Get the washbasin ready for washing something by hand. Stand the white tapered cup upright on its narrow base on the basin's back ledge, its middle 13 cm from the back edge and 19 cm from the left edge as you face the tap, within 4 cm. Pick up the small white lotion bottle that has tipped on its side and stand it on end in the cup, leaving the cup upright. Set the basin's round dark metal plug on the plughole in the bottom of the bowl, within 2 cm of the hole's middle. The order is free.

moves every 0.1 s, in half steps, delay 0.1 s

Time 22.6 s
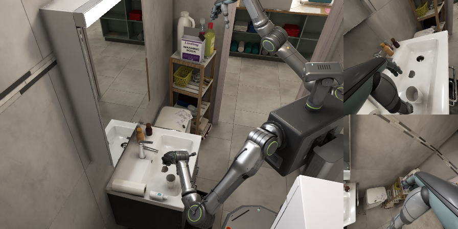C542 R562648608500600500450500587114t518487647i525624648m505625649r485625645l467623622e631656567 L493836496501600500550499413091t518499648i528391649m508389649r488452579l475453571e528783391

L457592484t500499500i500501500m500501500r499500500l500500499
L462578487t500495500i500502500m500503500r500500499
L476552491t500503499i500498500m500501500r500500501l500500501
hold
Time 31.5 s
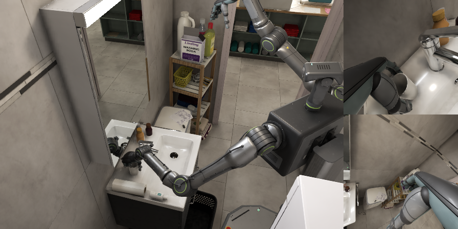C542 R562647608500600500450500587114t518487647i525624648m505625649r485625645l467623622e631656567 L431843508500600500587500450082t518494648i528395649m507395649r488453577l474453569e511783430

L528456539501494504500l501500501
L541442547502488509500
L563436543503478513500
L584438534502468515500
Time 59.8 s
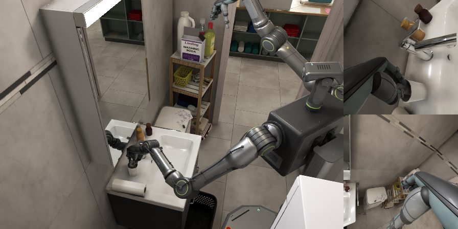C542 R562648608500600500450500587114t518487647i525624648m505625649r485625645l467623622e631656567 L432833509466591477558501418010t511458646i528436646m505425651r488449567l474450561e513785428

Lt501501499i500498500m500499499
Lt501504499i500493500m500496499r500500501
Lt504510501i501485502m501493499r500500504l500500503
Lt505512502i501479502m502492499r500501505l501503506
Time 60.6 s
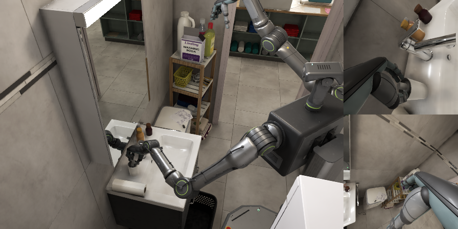C542 R562648608500600500451500587114t518487647i525624648m505625649r485625645l467623622e631656567 L432834509466591477558501418050t517476648i528404648m507411649r488452575l474452568e513785429

Lt500503500i500505501r500500502
L506488500i501509501
L510478501t500499500r500501502l501500501
L520466504501502498500i500503500
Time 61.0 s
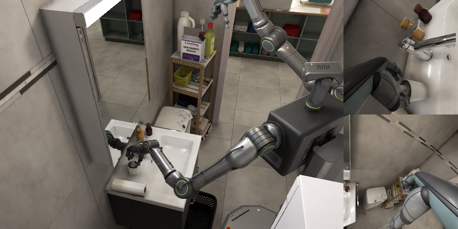C542 R562648608500600500450500587114t518487647i525624648m505625649r485625645l467623622e631656567 L433833509466591477558501418056t518481648i528406649m507408649r488452577l474453570e513785428

L532456503501506496500l501501501
L549450497504510495500
L568448488505518491500
L585450478508524486500
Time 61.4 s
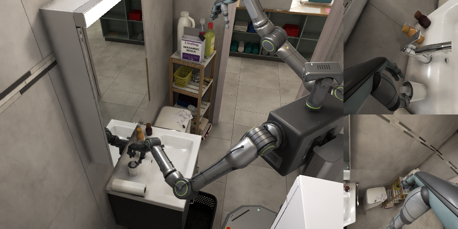C542 R562648608500600500450500587114t518487647i525624648m505625649r485625645l467623622e631656567 L438827509467592479555501417055t518481648i528408649m507408649r488453579l475454571e512782423

L597450471509530482500
L599456468508530479500
L591460472507528481500
L572470479506522485500
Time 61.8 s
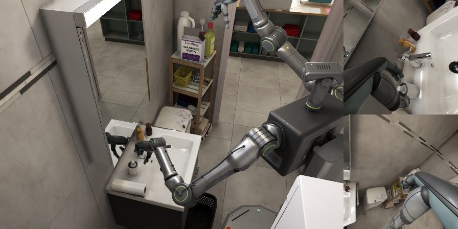C542 R562647608500600500450500587114t518487647i525624648m505625649r485625645l467623622e631656567 L452820506472595488542501409055t518481648i528408649m507408649r488453579l475454571e510773408

hold
hold
L509496498
hold
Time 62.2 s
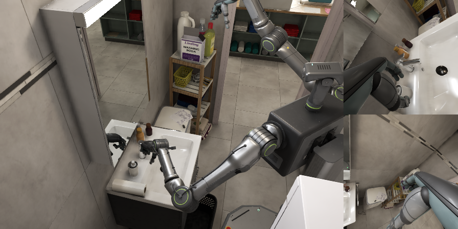C542 R563648608500600500451500587114t518487647i525624648m505625649r485625645l467623622e631656567 L459817504476597492535501406055t518481648i528408649m507408649r488453579l475454571e510770404

hold
hold
hold
hold
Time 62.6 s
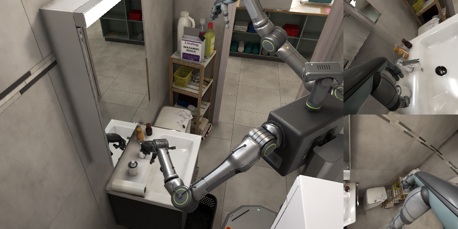C542 R562648608500600500450500587114t518487647i525624648m505625649r485625645l467623622e631656567 L459817504476597492535501406055t518481648i528408649m507408649r488453579l475454571e510769404

L504496499
hold
hold
L502496499
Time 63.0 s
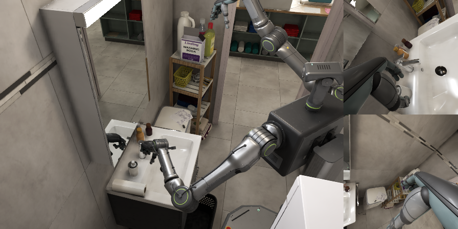C542 R562648608500600500450500587114t518487647i525624648m505625649r485625645l467623622e631656567 L459817504476597492535501406055t518481648i528408649m507408649r488453579l475454571e510769404

hold
hold
hold
hold
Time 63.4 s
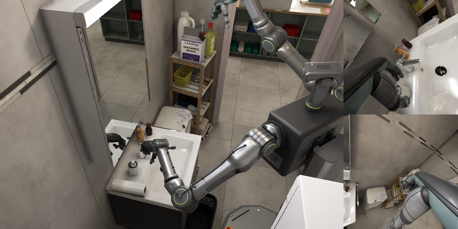C542 R562648608500600500450500587114t518487647i525624648m505625649r485625645l467623622e631656567 L459817504476597492535501406055t518481648i528408649m507408649r488453579l475454571e510769404

done
